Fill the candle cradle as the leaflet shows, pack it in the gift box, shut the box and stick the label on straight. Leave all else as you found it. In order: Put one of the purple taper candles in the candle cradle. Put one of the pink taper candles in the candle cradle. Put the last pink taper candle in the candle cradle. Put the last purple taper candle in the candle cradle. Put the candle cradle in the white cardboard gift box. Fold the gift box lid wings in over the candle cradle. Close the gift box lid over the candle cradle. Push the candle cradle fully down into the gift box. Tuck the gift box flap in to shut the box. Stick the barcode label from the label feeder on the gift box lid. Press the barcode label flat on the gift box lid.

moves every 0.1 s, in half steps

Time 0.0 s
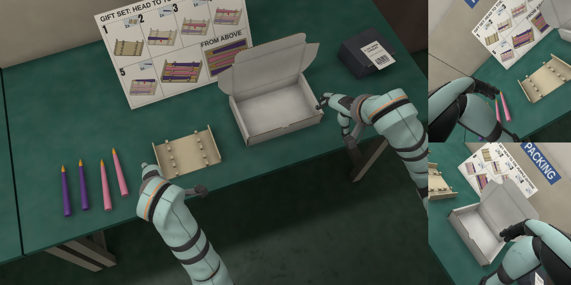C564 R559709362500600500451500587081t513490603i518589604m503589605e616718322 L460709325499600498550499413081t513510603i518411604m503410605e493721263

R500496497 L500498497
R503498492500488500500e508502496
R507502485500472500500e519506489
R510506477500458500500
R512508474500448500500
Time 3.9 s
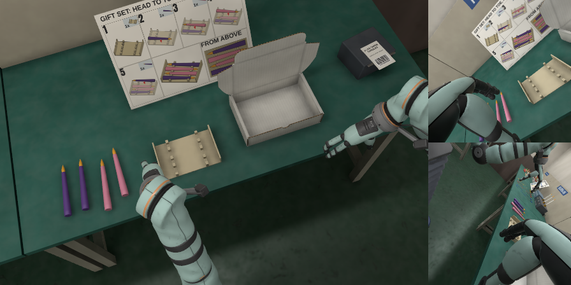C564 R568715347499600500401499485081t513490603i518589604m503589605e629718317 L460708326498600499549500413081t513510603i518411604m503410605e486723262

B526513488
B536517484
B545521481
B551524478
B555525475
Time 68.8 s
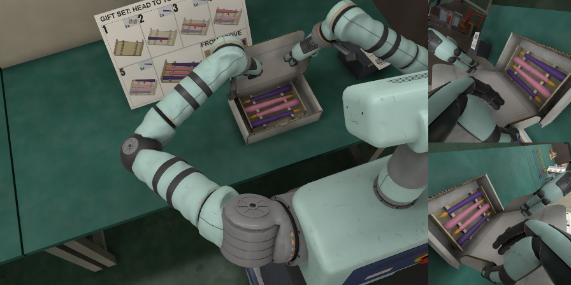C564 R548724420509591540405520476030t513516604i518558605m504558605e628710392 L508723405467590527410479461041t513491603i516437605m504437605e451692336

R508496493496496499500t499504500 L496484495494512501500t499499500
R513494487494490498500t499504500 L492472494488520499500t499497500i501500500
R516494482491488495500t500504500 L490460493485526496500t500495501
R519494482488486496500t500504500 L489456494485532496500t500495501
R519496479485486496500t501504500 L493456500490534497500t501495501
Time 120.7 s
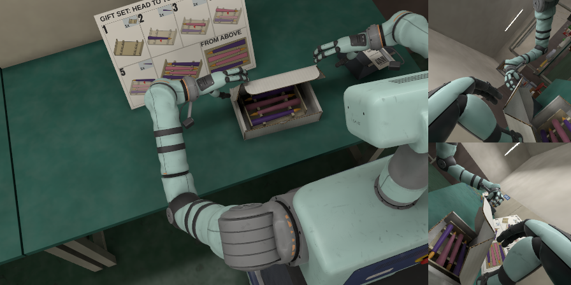C564 R564722416451587505413451496060t512503605i517575606m504575606e664710375 L502719396561573529432568473060t513497604i518424605m504424605e471732316

R467498484498502516500 L505502514496484522500
R475498483499500512500 L513506500498488516500
R484500488498500509500 L512504494499490512500
R490500493 L508502496
L504500498
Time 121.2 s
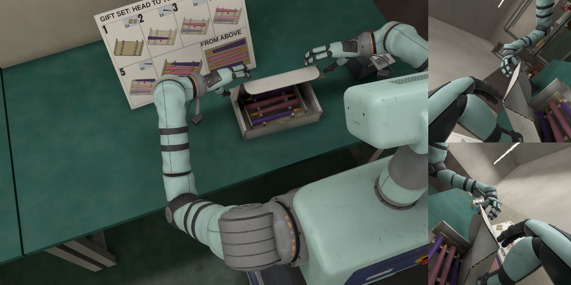C564 R557723413442582504418443497060t512503605i517575606m504575606e660716373 L504720398548582532427557463060t513497604i518424605m504424605e471732316

L501498498500500500500
hold
hold
R495492496500504510500 L508494499501490498500
R491488495499506517500 L516492502502478497500
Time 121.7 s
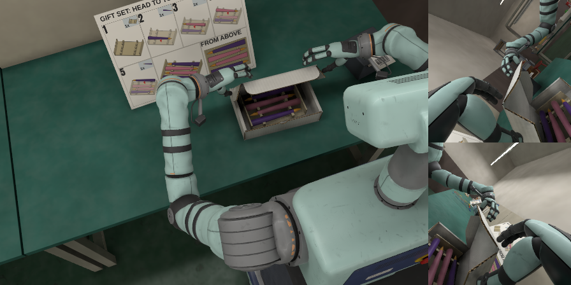C564 R556722413439579504421439499060t512503605i517575606m504575606e660717372 L505720399546581535429558459060t513497604i518424605m504424605e472733315

R486486495501508518500 L520492500504476495500
R482486494501508518500 L522492501504478495500
R482492494 L522494501
R482496494500498503500t501502500 L517498501500500500500
R483502492500486497500 L513504500499510502500e505496514
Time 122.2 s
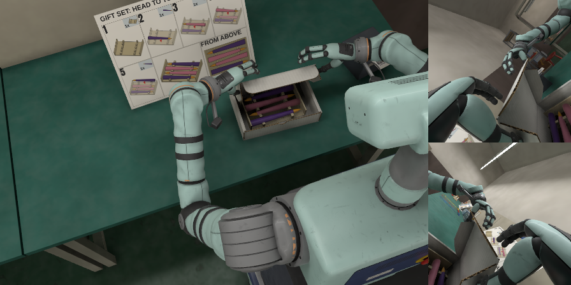C564 R552720411432573505427432500063t512500604i517575606m504575606e657722370 L511719400544580541435560453062t512499604i518424605m504424605e478737313

R487506490499476494500t502505500 L510508497498516503500e497492518
R494510488500470497500 L508510493496520505500t501497501e489488514
R498512486500466500500t501506500 L506510489498520503500
R501510483499466502500t501506500 L505510486499518502500t500496501
R502510481500464503500t500506500 L505510484500516500500t500495500
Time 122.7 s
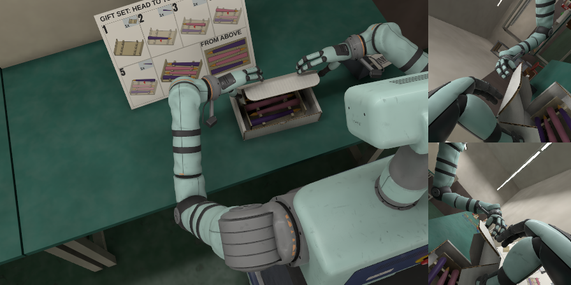C564 R552723407434574485429432479061t514502604i517575606m504575606e651721374 L513723397547582531426556464062t513499605i518424605m504424605e475735315

R505510481502464501500 L505510484500514500500
R505512481504466498500 L505512484499512502500t500495500
R504512478508466496500 L505512484500512503500t500495500
R503510477512466494500t499505501 L505512486500510503500
R503512477516468492500 L505512486498508503500
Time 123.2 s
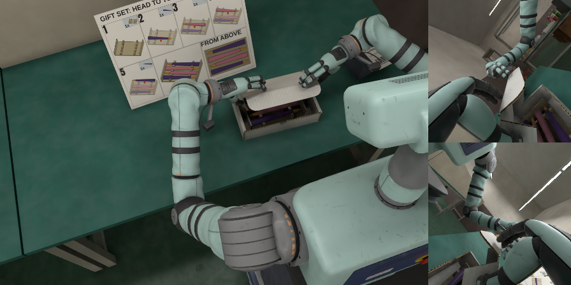C564 R553727402443577471438437453060t513503604i517575606m504575606e646718380 L514727393548584526421554471061t512498604i518424605m504424605e474735314

R503514477520472490500t499505501 L507512488498508503500t500495501
R501514478524476488500 L506512489499508504500
R500516480525480487500 L504512488499508504500t501494501
R499518479528484486500 L504512488499506504500
R497518480531488486500 L506510489499504504500
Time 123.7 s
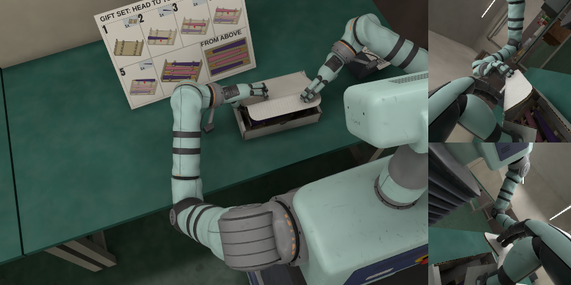C564 R554733397457589482443458429061t514502605i517575606m504576606e644715384 L515731391546586522417551475061t513498605i518424605m504424605e473735314

R501514483531490486500 L503508490498504503500
R505510484529488485500t498504500 L500508490499504502500t501494500
R511502486528486484500t498507500i500497500m500497500 L496504495t501494500
R514494488528484484500 L492498497
R510490493529484482500t499506500i500497500m500496499 L492496497t500495500
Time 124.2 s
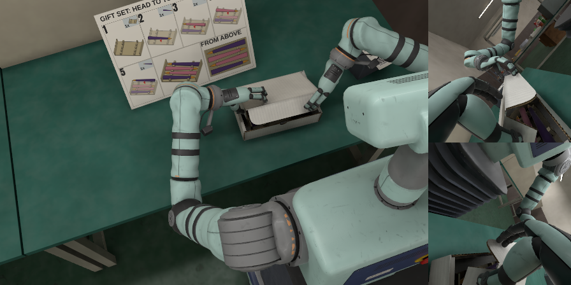C564 R557735394471596503449488415055t513506605i517573606m504576605e645710387 L514733389546587520416549477059t513496605i518424605m504424605e472734313

R504488498529486482500t500506500i500497500m500496500
R500488500528486484500t500506500i500496500m500495500 L498498499
R498488499528488484500 L498498499t500497500
R488490496523494487500t499503500 L497498498t500498500
R478492493516500489500m500496500 L495496496t500499500
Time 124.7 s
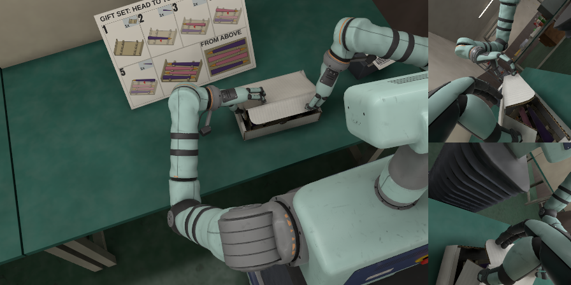C564 R556732395484595525457516411049t515509605i517569606m504572605e640702392 L513733389546587520416549477058t513494605i518424605m504424605e472734312

R475496490502506494500t498501500 Lt500500499
R476500492490508500500i500501500m500499500
R484500495490506503500i501500500m500499500 Lt500501500
R491500498493506502500 Lt500503500
Rt500495500i500505500m500505500
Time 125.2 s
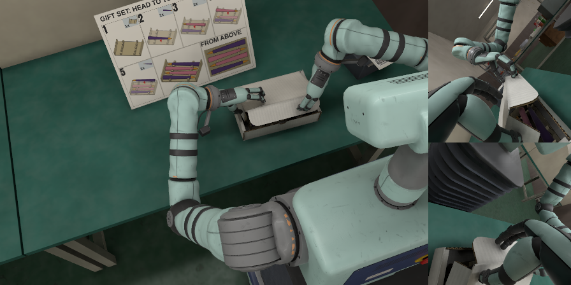C564 R551733394486597521452512413047t513509605i518569606m504570605e636702394 L513732389546587520416549477059t513496604i518424605m504424605e471734312

hold
R501498498499500502500i500505500m500505500 L500498497
hold
Rt500498500i500502500m500502500
hold
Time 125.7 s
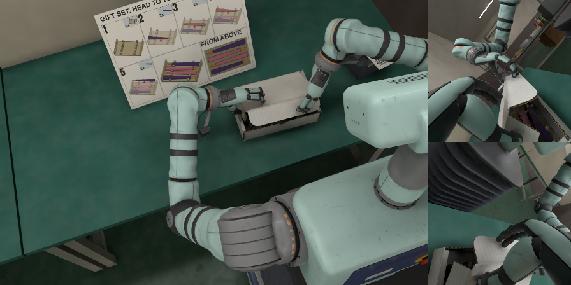C564 R551733394485597520452511413058t513504605i518575606m504575605e636702394 L512733389546587520416550477060t513497604i518424605m504424605e471734312

L498494499
L489478504499502502500
L481460515e481476531
L486454537496502505500e487466553
L502458557493500510500
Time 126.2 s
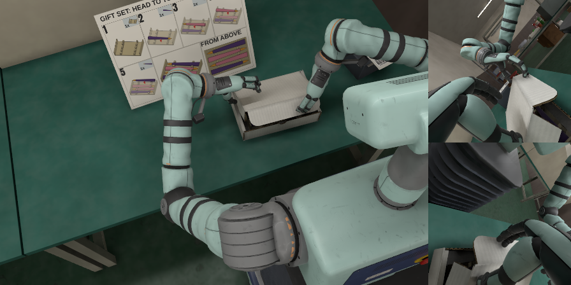C564 R551733394485597520452511413059t513504605i518576606m504576605e636703394 L509725395544588517415547477060t513497604i518424605m504424605e468729319

L526484565488500516500
R501498498 L543512566483498525500
L548524565481498528500
L546528565479498527500
L546528568479498527500
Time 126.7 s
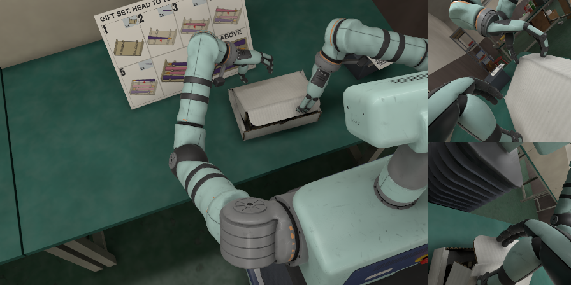C564 R551733394485597520452511413060t513504605i518576606m504576605e636703394 L520730414523597499407522470060t513497604i518424605m504424605e474716340

L546528568482498527500
L547532564483498525500
Rm499499500 L545538553485498523500
L541544532492498517500
L532552514498500509500
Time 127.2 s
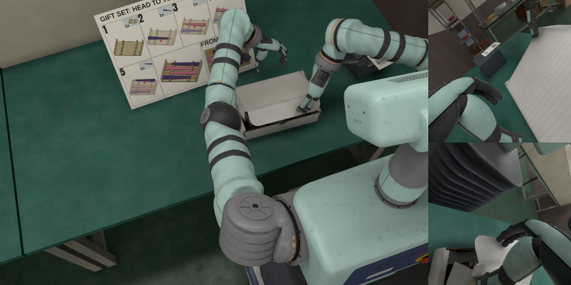C564 R552733394485597520452510413060t513503605i518576606m503576605e636703394 L531741428505599485405500468060t513497604i518424605m504424605e494699358

L525554504501500506500
R498498496501500498500 L520550497
R495502494506502495500 L515532491
R493506492515504491500m501499501 L510514487
R490506493517508491500 L503502487
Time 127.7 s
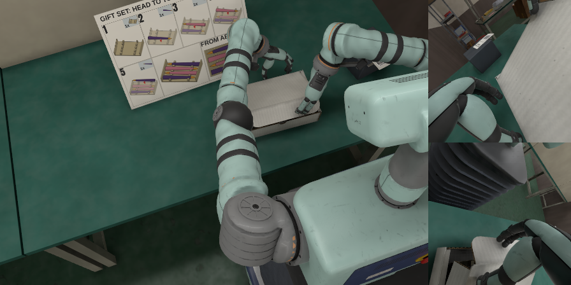C564 R551734393490596527451519415060t513503605i518576606m503575605e635702394 L535751428503599485405498468060t513497604i518424605m504424605e501699359

R491506495517512491500 L500496487
R491508498516516489500m500499500
R493510500514520488500
R493512500513520490500
R493514500512520491500m498499500e483506499
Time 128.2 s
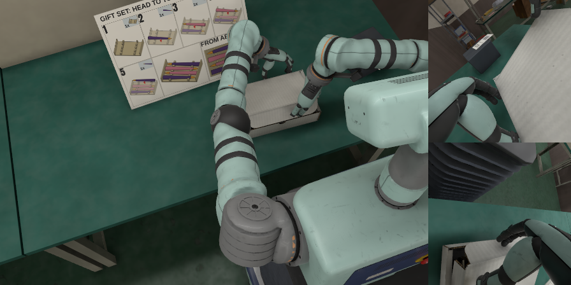C564 R550737393504592540441535427060t513503605i518576606m505576605e631700396 L535751427503599485405498468060t512497604i518424605m504424605e499701358

R494512501509518495500 Lt500501501
R496510499505514496500
R497506498502510497500 Lt501500501
R497502500502508497500m497498500 Lt502500500
L499498494
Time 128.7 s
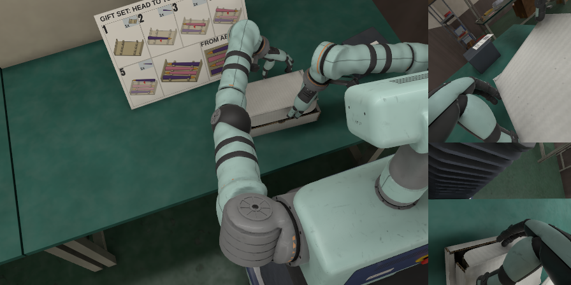C564 R549739393511590542435539435060t513503605i518576606m504576605e628700396 L535751427503599485405498468060t511497605i517425605m504424605e500701358

R499500502
Lt503500500
hold
R499500502 Lt504500500
R499502502500504503500m497498501
R498506503
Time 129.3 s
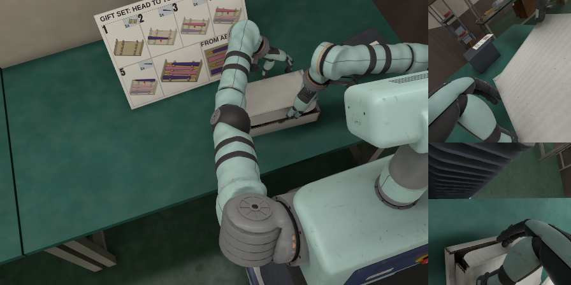C564 R549739393511590542434538435059t513503605i518576606m504575605e629701396 L535751427503599485405498468060t511497604i517424605m504424605e499701358

R499510502500506503500 Lt504501500i501500500
R499512502502508501500
R499510502501508498500 Lt505501500
R500510500502508497500
R500510500504508498500m498499500
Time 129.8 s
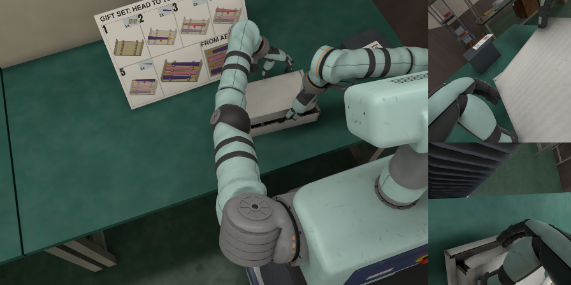C564 R549743393513590542431538439060t513503605i518576606m503576606e629703395 L535751427503599485405498468060t512497604i517424605m504424605e499701358

R498510499503506500500
R498510499501506498500m499499500 Lt505501500
R500508497495504506500
R502506497484500521500t500500499 Li502500500
R505504496478494529500 Lt506501500
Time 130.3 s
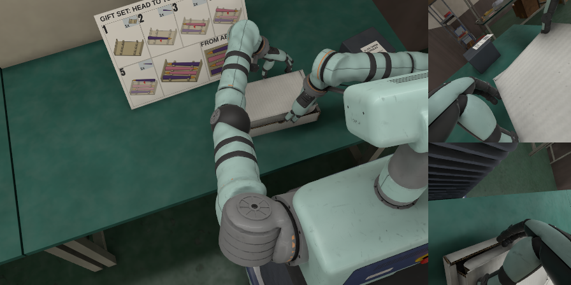C564 R549745392509593537427531439062t511501604i518576606m503577606e632707392 L535751427503599485405498468060t512497604i518424605m504424605e499701358

R506504495477488530500t502502500
R506506495476488527500m498496500
R505508496479492524500m499497500e526536470
R502508497480494523500 Lt503500501
R504510498483496519500t501502500 Li499500501
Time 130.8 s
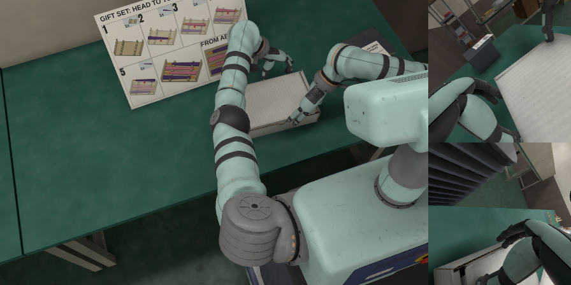C564 R549748391484597516429500429061t513502604i518576606m502574606e640715385 L535751427503599485405498468061t515498604i519424605m504424605e499702358

R503510500485500516500t501503500m501501499 Lt502499501i499500500
R501508498489500511500m502501500
R501504498494500508500 Lt501498500
Rm501501500
Rt503504501
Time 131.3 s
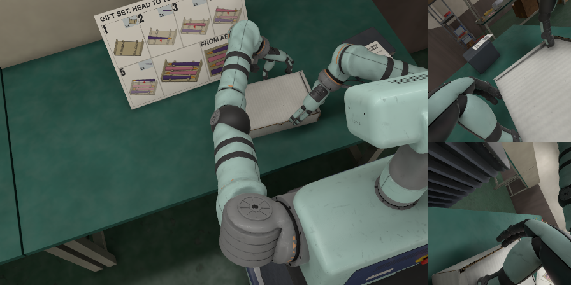C564 R550749391476597509430489430061t511502604i518576606m504575605e643718382 L535751426503599485405498468061t514497605i518424605m504424605e499702358

Lt501499499
hold
R500504497 L498496499
R498498496 L496492505500500497500t501499500
R498490496t504504501 L495486509
R498480496 L495470506t499500500
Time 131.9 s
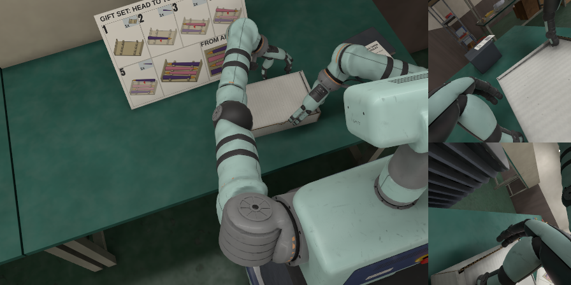C564 R549748390476597508430488430059t514505605i518576606m504576605e643718382 L535750428505599485405500468060t514496604i518424605m504424605e501698360

R500474497t500499500 L496454499
R501472496t498498499 L493448490
R501470496 L489446481
R500474497t498498500 L483452477
R498480499t499499500 L481464475
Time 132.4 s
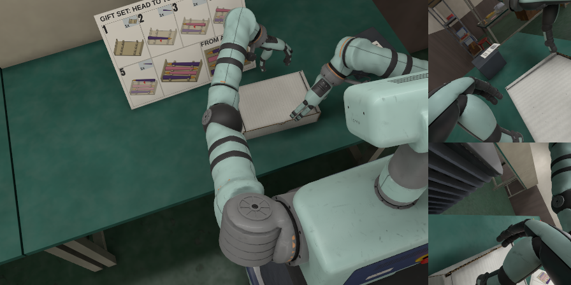C564 R550741390475596508430488430059t513504604i518576606m504576605e643714384 L532737426504599485405499468060t513497604i518424605m504424605e493701358

R498486499 L483474482
R498490499 L491482488
L495490494
hold
hold
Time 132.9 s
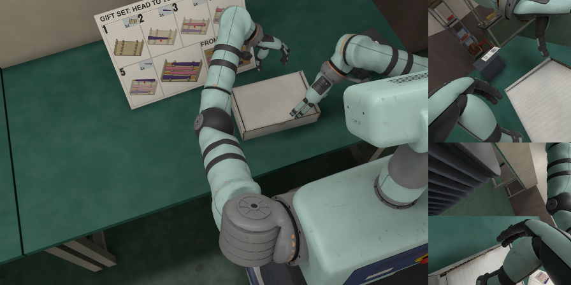C564 R550740390475596508430487430060t513503604i518576606m504576605e643713385 L530734424504599485405499468060t513497604i518424605m504424605e490702356

hold
L501496496
hold
R498498496
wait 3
R500490497e499488504 L500488497
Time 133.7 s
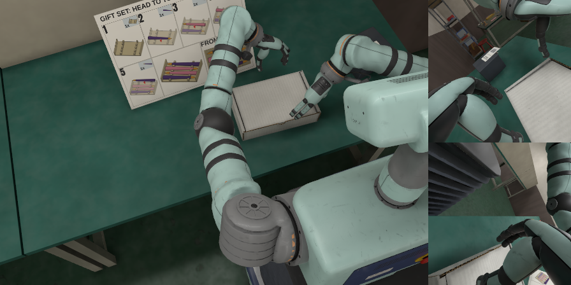C564 R549740390475596508430487430060t513503604i518576606m504576605e643713385 L530734424504599485405499468060t513497604i518424605m504424605e490702356

R500474497e504458508 L501472498e510468500
R501458496e507434508 L501456496503500500500e512448497
R501448496e504424505 L499446494e515436497
R499446494e502426504 L499444494e518434499
R500452497e499436502 L498452496e520438500
